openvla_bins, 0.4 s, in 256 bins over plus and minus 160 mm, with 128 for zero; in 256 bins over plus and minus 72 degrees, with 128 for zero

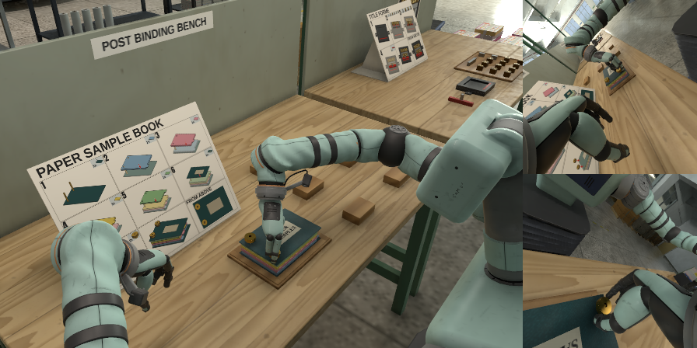R 27 167 930, -1 84 55, -7 55 -83, 19, tips 12 18 104, 13 61 105, 6 37 62. L -179 204 746, -1 83 55, -44 49 -75, 29, tips 12 -11 105, 13 -67 105, 5 -37 62. Base. Camera 711, 1 -84 -55

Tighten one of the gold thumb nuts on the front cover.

128 128 128 128 132 131 37 129 132 128 128 124 128 128 128 128 128 128 128 128 128 128 91 128 128 128 128 128 128 128 128 128 128 128 128
